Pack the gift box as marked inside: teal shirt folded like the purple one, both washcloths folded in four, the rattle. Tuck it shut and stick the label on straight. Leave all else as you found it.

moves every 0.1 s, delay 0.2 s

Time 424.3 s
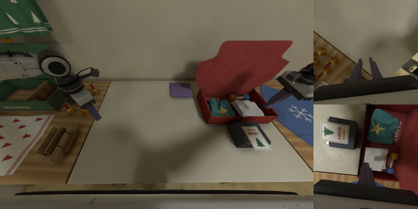C550 R643607337499600506499494600000e631531259 L429605320500600500576500435028e377518269 E500550

R476483494507499504500
R470479492509499505504
R467477492509499506500
R466478493509499507507
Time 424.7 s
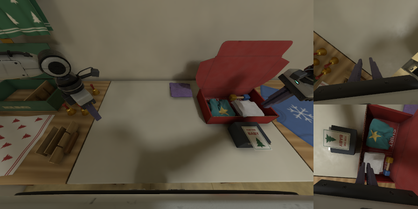C550 R633600334494599515499484599018e635531249 L429605320500600500576500435028e377518269 E500550

R466479493509499507500
R466480493509499506507
R465480493509499506500
R464480493509498506506
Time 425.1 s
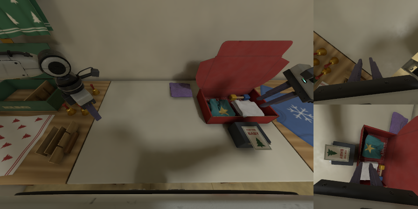C550 R618590331486595529499470595032e637533237 L429605320500600500576500435028e377518269 E500550

R464481493508497506500
R465482492508497506506
R464483492508497506500
R463483493508497506506
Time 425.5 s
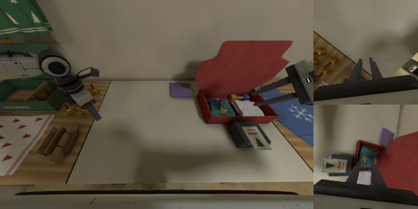C550 R603582328477588541499458591044e638535229 L429605320500600500576500435028e377518269 E500550

R462484494507497506500
R462485494507497506507
R463486493508496506500e500506493 Le500499500
R464487493508496505504
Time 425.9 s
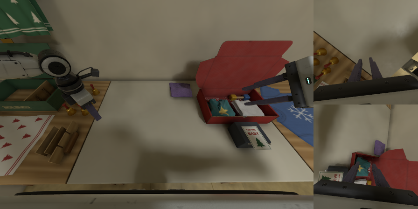C550 R586575325468581550500447585057e638536224 L429605320500600500576500435028e377518269 E500550

R466487495507497505500
R468489495506497505503
R475491496505498504500
R483494498504498502500
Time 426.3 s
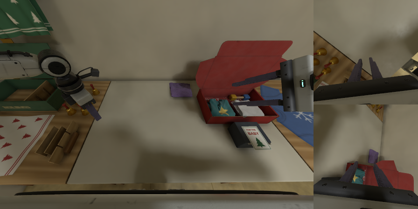C550 R571569322460572557500438579064e638537223 L429605320500600500576500435028e377518269 E500550

R491497499
hold
R499500500500500501500
R500500500
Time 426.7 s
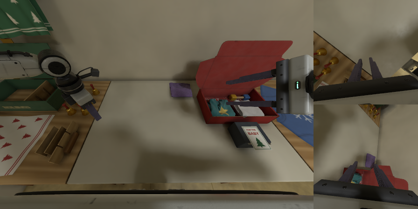C550 R566568321458570558499436576064e638537223 L429605320500600500576500435028e377518269 E500550

hold
B499500505
B496500513
B493500522
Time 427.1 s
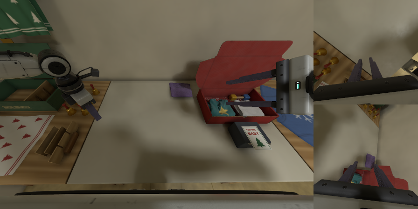C550 R566568321458569558500436576064e638537223 L429605320500600500576500435028e377518269 E500550

R499499500 L499500499 B491500531
B489500540
B486499548
B484499555
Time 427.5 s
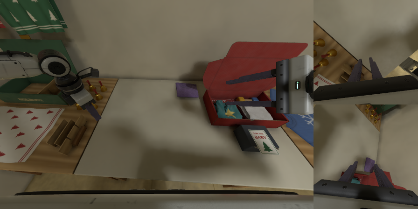C550 R566567322458569558500436577064e638537223 L428605320500600500576500435028e377518269 E500550

R500500499 L500499499 B483499561
R499500500 B481499567
L499500500 B480499572
B478498576
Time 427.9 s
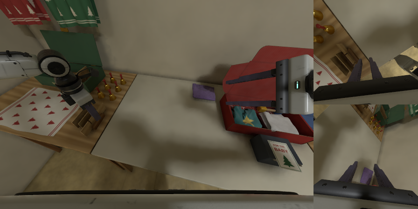C550 R566568322458569558500436577064e638537223 L428605319500600500576500435028e377518268 E500550

B478498578
B477498579
B477498580
B477498580
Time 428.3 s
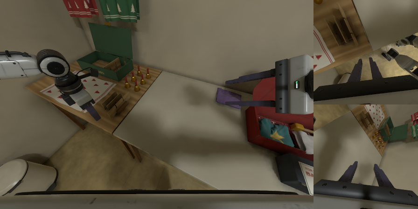C550 R566568322458569558500436577064e638537223 L428605320500600500576500435028e377518268 E500550

R500500500 B478499578
B479499575
B480499572
B481499567
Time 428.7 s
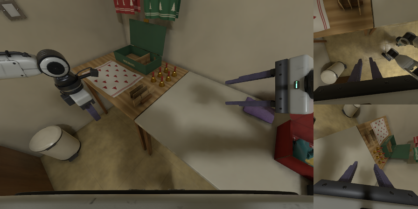C550 R566568322458569558500436577064e638537224 L428605320500600500576500435028e377518268 E500550

B483499561
B485499555
R501500500 B487499548
B488499539
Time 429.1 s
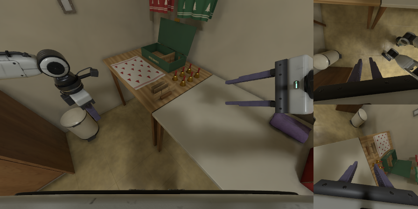C550 R566568322458569558500436577064e638537224 L428605320500600500576500435028e377518268 E500550

L501500500 B491500531
R501500499 B494500522
B497500513
R501500500 L501500501 B498500503
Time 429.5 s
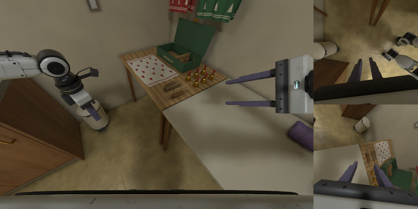C550 R566567322458569558500436576064e638537223 L428605320500600500576500435028e377518269 E500550

R501500500 L501500501 B498500494
B496500485
B493500475
R501500499 B490500466
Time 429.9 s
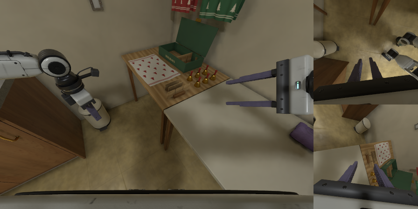C550 R566567321458569558500436577064e638537223 L429605320500600500576500435028e377518269 E500550

L501499500 B487501458
B485501450
B483501443
B482501436
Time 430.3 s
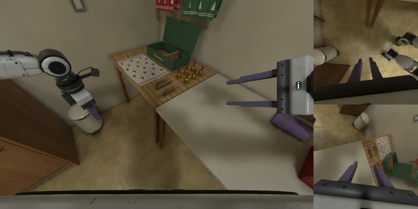C550 R566568321458569558500436576064e638537223 L429605320500600500576500435028e377518269 E500550

L501500500 B480501431
B479501427
R501500499 B478502423
B477502421
